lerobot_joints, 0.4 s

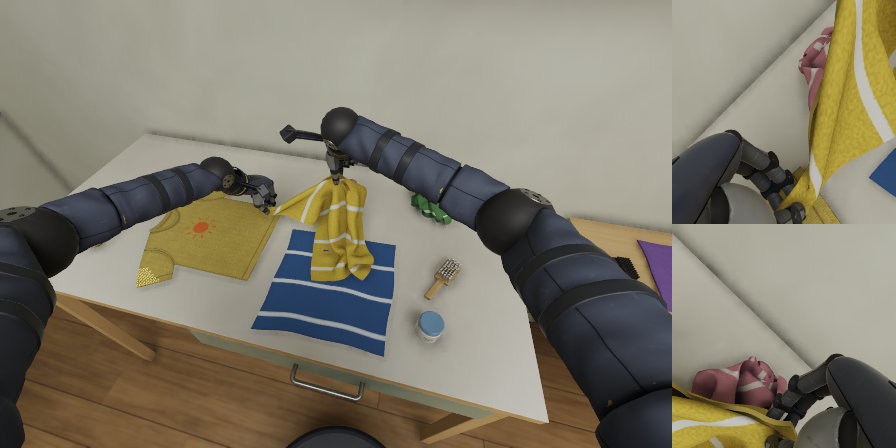R joints 74 7 -73 63 37 -76 60, 696 -2 185, 0 0 -100, 100 -8 0, 7, tips 15 36 124, 24 58 125, 6 58 125, -10 42 58, -22 40 53. L joints 74 33 -95 62 78 -35 11, 699 197 68, 0 0 -100, -91 41 0, 1, tips 21 -40 123, 23 -58 125, 5 -54 124, -10 -43 56, -22 -42 51. Torso joints 783. Base. Head 0 49. Camera 129 0 652, 66 0 -75, 0 -100 0
{"right_j1.pos": 73.8, "right_j2.pos": 6.6, "right_j3.pos": -72.9, "right_j4.pos": 62.9, "right_j5.pos": 37.4, "right_j6.pos": -75.6, "right_j7.pos": 59.6, "right_grip.pos": 8, "right_thumb_x.pos": 15.4, "right_thumb_y.pos": 35.8, "right_thumb_z.pos": 124.2, "right_index_x.pos": 24.1, "right_index_y.pos": 58.3, "right_index_z.pos": 125.4, "right_middle_x.pos": 6.3, "right_middle_y.pos": 58.2, "right_middle_z.pos": 124.9, "right_ring_x.pos": -10.0, "right_ring_y.pos": 42.3, "right_ring_z.pos": 58.2, "right_little_x.pos": -21.8, "right_little_y.pos": 40.5, "right_little_z.pos": 53.0, "left_j1.pos": 74.3, "left_j2.pos": 32.6, "left_j3.pos": -95.4, "left_j4.pos": 61.8, "left_j5.pos": 77.5, "left_j6.pos": -35.1, "left_j7.pos": 11.3, "left_grip.pos": 1, "left_thumb_x.pos": 20.9, "left_thumb_y.pos": -40.5, "left_thumb_z.pos": 122.7, "left_index_x.pos": 22.8, "left_index_y.pos": -58.2, "left_index_z.pos": 125.3, "left_middle_x.pos": 5.0, "left_middle_y.pos": -54.2, "left_middle_z.pos": 123.7, "left_ring_x.pos": -10.0, "left_ring_y.pos": -43.0, "left_ring_z.pos": 56.3, "left_little_x.pos": -22.2, "left_little_y.pos": -42.2, "left_little_z.pos": 51.1, "t1.pos": 783.0, "forward.pos": 0.0, "left.pos": 0.0, "turn_left.pos": 0.0, "pan.pos": 0.0, "tilt.pos": 48.7}

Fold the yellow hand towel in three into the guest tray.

{"right_j1.pos": 74.5, "right_j2.pos": 7.2, "right_j3.pos": -72.3, "right_j4.pos": 63.7, "right_j5.pos": 37.9, "right_j6.pos": -76.6, "right_j7.pos": 59.1, "right_grip.pos": 1, "right_thumb_x.pos": 15.4, "right_thumb_y.pos": 40.8, "right_thumb_z.pos": 123.2, "right_index_x.pos": 23.1, "right_index_y.pos": 55.3, "right_index_z.pos": 124.4, "right_middle_x.pos": 6.3, "right_middle_y.pos": 56.2, "right_middle_z.pos": 123.9, "right_ring_x.pos": -9.9, "right_ring_y.pos": 41.0, "right_ring_z.pos": 60.8, "right_little_x.pos": -20.8, "right_little_y.pos": 40.5, "right_little_z.pos": 54.0, "left_j1.pos": 74.3, "left_j2.pos": 32.6, "left_j3.pos": -95.4, "left_j4.pos": 61.8, "left_j5.pos": 77.6, "left_j6.pos": -35.0, "left_j7.pos": 11.2, "left_grip.pos": 0, "left_thumb_x.pos": 17.8, "left_thumb_y.pos": -60.3, "left_thumb_z.pos": 113.8, "left_index_x.pos": 21.0, "left_index_y.pos": -44.8, "left_index_z.pos": 120.2, "left_middle_x.pos": 5.0, "left_middle_y.pos": -47.3, "left_middle_z.pos": 119.7, "left_ring_x.pos": -10.4, "left_ring_y.pos": -42.6, "left_ring_z.pos": 57.0, "left_little_x.pos": -21.9, "left_little_y.pos": -42.2, "left_little_z.pos": 51.1, "t1.pos": 783.0, "forward.pos": 0.0, "left.pos": 0.0, "turn_left.pos": 0.0, "pan.pos": 0.0, "tilt.pos": 48.7}
